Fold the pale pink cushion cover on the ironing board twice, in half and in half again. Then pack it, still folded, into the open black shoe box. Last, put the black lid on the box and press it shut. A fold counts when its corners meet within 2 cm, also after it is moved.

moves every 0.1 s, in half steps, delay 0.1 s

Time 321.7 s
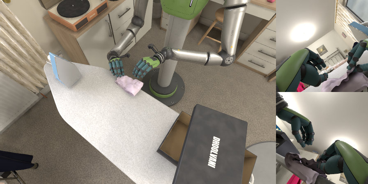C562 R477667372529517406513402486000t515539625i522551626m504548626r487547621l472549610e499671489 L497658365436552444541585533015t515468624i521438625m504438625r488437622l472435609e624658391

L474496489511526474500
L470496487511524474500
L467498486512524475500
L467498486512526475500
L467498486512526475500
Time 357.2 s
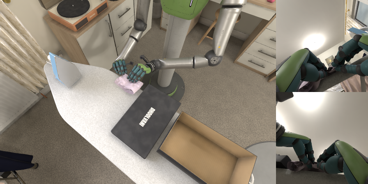C562 R480672379532483407501402519000t514539625i521551626m504550625r487547622l472549609e503670479 L488672369430525433518597517000t514462626i520449626m503451626r488453622l472451609e608660394

hold
hold
hold
hold
hold
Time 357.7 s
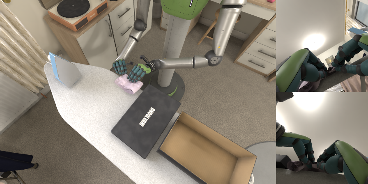C562 R480672379532483407501402519000t514539625i521551626m504550625r487547622l472549609e503670479 L488672369430525433518597517000t514462626i520449626m503451626r488453622l472451609e608660394

hold
hold
hold
hold
hold
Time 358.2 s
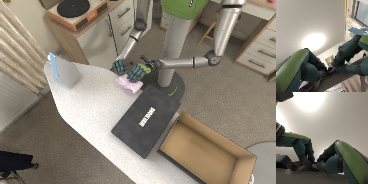C562 R480672379532483407501402519000t514539625i521551626m504550625r487547622l472549609e503670479 L488672369430525433518597517000t514462626i520449626m503451626r488453622l472451609e608660394

hold
hold
hold
hold
hold
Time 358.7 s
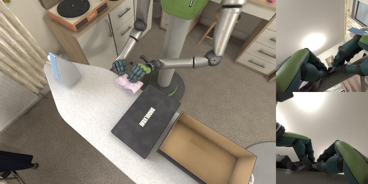C562 R480672379532483407501402519000t514539625i521551626m504550625r487547622l472549609e503670479 L488672369430525433518597517000t514462626i520449626m503451626r488453622l472451609e608660394

hold
hold
hold
hold
hold
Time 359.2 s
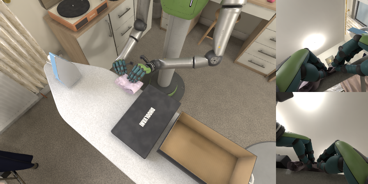C562 R480672379532483407501402519000t514539625i521551626m504550625r487547622l472549609e503670479 L488672369430525433518597517000t514462626i520449626m503451626r488453622l472451609e608660394

hold
hold
hold
hold
hold
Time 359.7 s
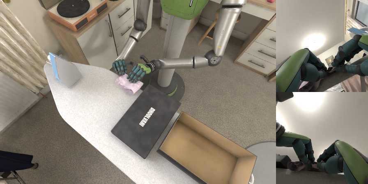C562 R480672379532483407501402519000t514539625i521551626m504550625r487547622l472549609e503670479 L488672369430525433518597517000t514462626i520449626m503451626r488453622l472451609e608660394

R500496500496500500500
R502492499490500499500
R502490499488500495500
R502490499488500495500
R501492497489500497500
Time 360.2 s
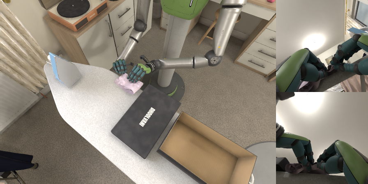C562 R480671379532477408500403524000t514539625i521551626m504550625r487547622l472549609e504670477 L488672369430525433518597517000t514462626i520449626m503451626r488453622l472451609e608660394

R501490497489498497500
R503490496489498497500
R503492496491498496500
R502492495491500496500
R501494497
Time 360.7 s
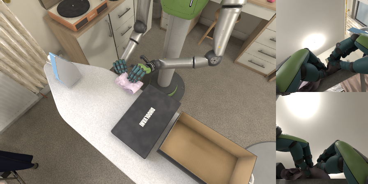C562 R481668378532467411496406534000t514539625i521551626m504550625r487547622l472549609e503669472 L488672369430525433518597517000t514462626i520449626m503451626r488453622l472451609e608660394

hold
hold
hold
hold
hold
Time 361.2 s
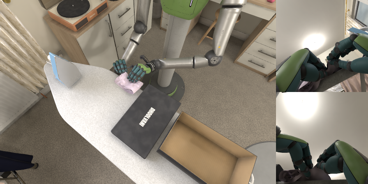C562 R481667378531465412495407536000t514539625i521551626m504550625r487547622l472549609e503668470 L488672369430525433518597517000t514462626i520449626m503451626r488453622l472451609e608660394

hold
hold
hold
hold
hold
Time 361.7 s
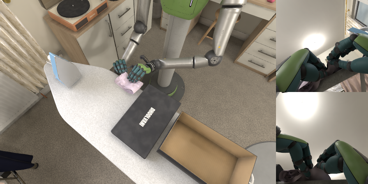C562 R481667378532465412495407536000t514539625i521551626m504550625r487547622l472549609e503668470 L488672369430525433518597517000t514462626i520449626m503451626r488453622l472451609e608660394

hold
hold
hold
R499502498t502516494i499490496m500498498r500502500l500502500
R499504498t502504498i500502500m500507500r499510501l498510501
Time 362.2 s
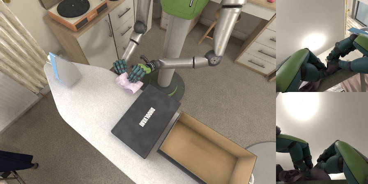C562 R481667378532465412495407536000t514539625i521551626m504550625r487547622l472549609e503668470 L488672369430525433518597517000t514462626i520449626m503451626r488453622l472451609e608660394

R501504497t501488499i501514501m500517501r499520501l499521501
R501506497t501481499i500521499m500520500r500521501l500522500
R501508497t501479500i500519499r501513499
R499510498t500489500m500509500r501508499l501508499
R500516500i500504500m500504500r500505499
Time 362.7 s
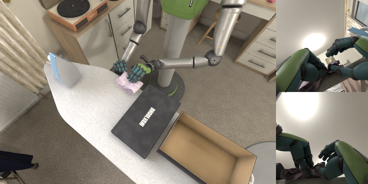C562 R481669377532465412495407536030t515524624i521569625m504569625r487569623l472572610e503668469 L488672369430525433518597517000t514462626i520449626m503451626r488453622l472451609e608660394

R498518501
R498522501
R498522501
R498520501
R497518499
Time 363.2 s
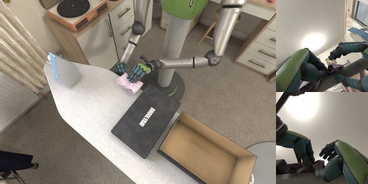C562 R481674377531465412495407536038t515520624i521573625m504573625r487574622l472575609e500666465 L488672369430525433518597517000t514462626i520449626m503451626r488453622l472451609e608660394

R500514500
R500506500
R498500505
R493498513
R489502526
